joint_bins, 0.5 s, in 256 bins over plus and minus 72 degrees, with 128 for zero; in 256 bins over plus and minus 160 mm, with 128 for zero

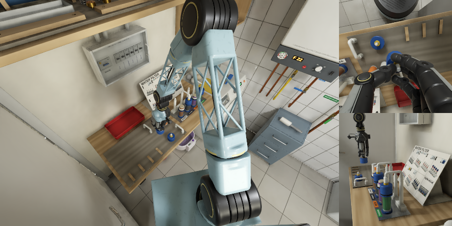R joints 0 40 15 122 -11 20 -89, 576 145 200, -3 10 -99, -36 93 10, 6, tips 0 -9 174, 30 -3 174, 0 20 179, -30 1 174. Torso joints 780. Camera 14 190 1045, 61 -12 -78, -19 -98 0

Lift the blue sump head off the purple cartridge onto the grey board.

118 146 121 126 125 110 135 0 128 128 129 128 128 128 128 127 127 128 128 128 128
